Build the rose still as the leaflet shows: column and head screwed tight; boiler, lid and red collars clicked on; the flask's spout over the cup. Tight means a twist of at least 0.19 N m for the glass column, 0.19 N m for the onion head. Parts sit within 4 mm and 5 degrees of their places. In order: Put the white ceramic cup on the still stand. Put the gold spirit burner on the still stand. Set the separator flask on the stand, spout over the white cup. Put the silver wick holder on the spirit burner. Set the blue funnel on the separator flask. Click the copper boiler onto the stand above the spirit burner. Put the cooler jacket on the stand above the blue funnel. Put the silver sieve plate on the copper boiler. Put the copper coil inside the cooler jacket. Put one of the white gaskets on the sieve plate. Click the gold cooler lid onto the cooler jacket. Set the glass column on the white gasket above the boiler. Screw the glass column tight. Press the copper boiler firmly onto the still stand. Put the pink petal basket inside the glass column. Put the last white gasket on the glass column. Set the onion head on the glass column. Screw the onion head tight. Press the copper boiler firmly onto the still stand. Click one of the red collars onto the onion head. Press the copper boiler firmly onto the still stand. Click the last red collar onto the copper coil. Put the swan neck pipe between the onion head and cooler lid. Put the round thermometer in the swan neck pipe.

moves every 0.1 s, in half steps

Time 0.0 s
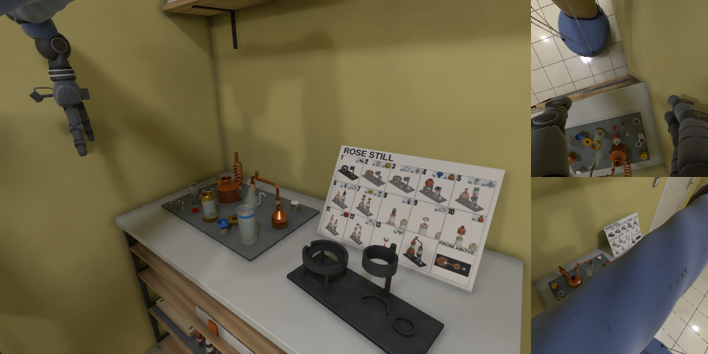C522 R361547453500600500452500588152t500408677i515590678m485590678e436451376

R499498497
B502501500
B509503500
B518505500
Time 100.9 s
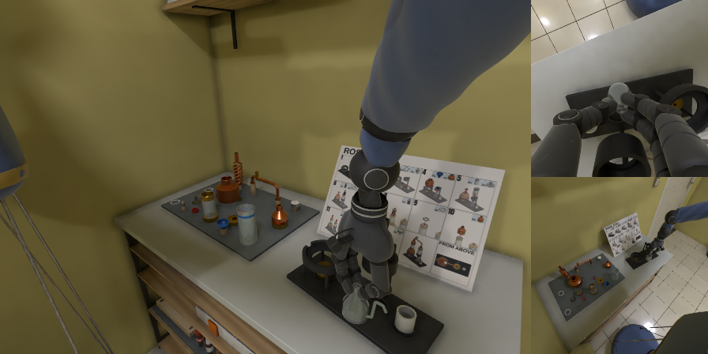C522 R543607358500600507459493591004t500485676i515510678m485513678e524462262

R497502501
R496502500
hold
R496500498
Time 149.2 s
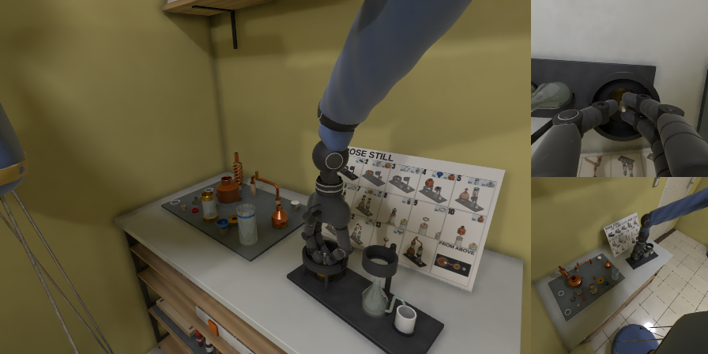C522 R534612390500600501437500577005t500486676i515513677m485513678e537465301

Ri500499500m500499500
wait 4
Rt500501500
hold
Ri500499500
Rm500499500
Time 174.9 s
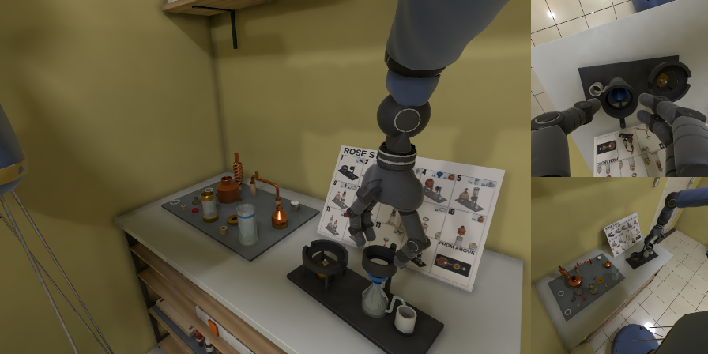C522 R556586364501600506452495588061t500457676i515541678m485541678e525458264

R495492502
R493486505t500499500i500501500m500501499
R487482513500498500500
R478480522i500502500
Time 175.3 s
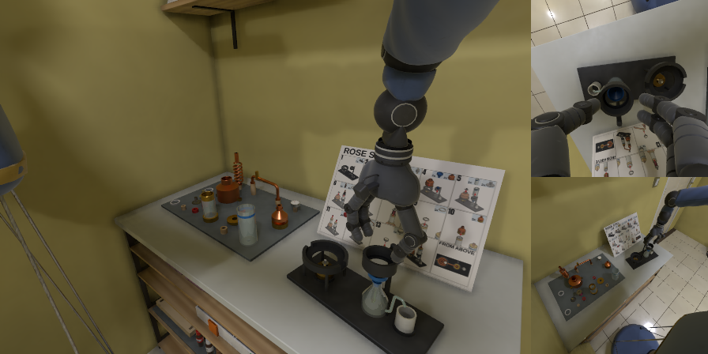C522 R554584366500600506451495587062t500457676i515542678m485542678e526458265

R468478533498496499500t500499500i500501500m500501500
R461480543498496499500
R453486555497494501500
R446492565497492501500t500499500i500501500m500501500
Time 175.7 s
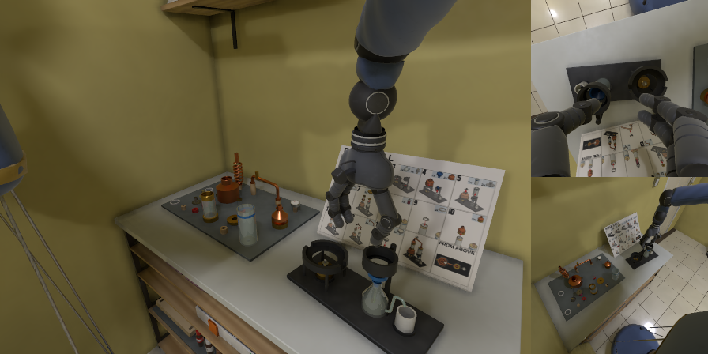C522 R546581376501600505448496585064t500456676i515542678m485542678e529457272

R441494569496492500500
R439494568496492500500
R442494567497492501500
R442496567497492501500
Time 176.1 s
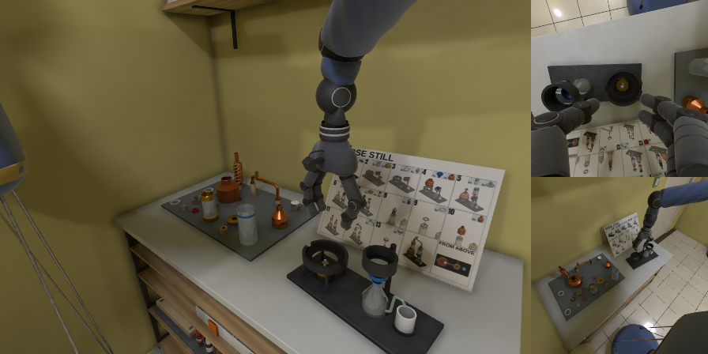C522 R534581391500600502443498582065t500456676i515543678m485543678e534457287

R442496567497492501500
R441498569499494502500t500499500i500501500m500501500
R442500572499494502500
R443500574500494500500
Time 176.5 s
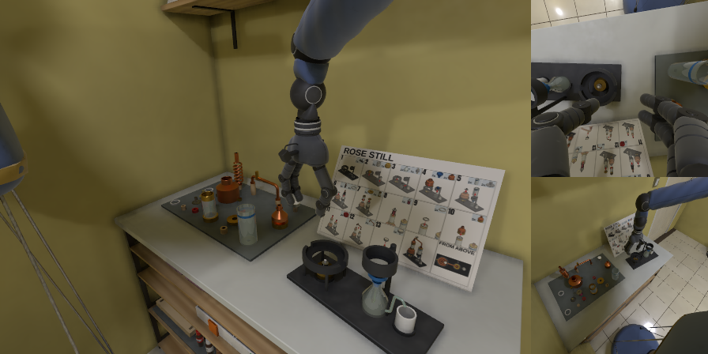C522 R522581406500600501439499579066t500455676i515543678m485543678e538458304

R445500575500494500500
R448500574500494500500
R452498574502494501500
R451498576502494501500
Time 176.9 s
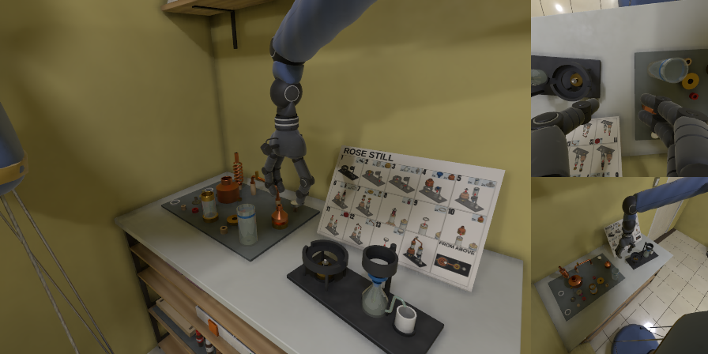C522 R512581422500600501436499577066t500455676i515543678m485543678e540459323

R450500574502496501500
R449500575502496501500
R449498575502494501500
R449498575
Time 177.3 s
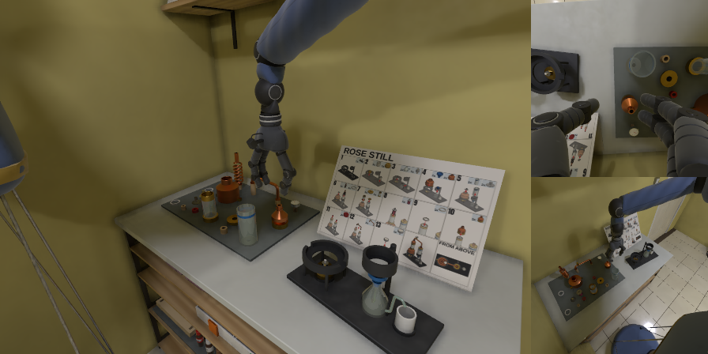C522 R501582439499600501433498574066t500455676i515544678m485543678e539462341

R449500575500496500500
R450502574500494500500e483444603
R448502573502494501500e480442599
R448496574503494499500e478478585
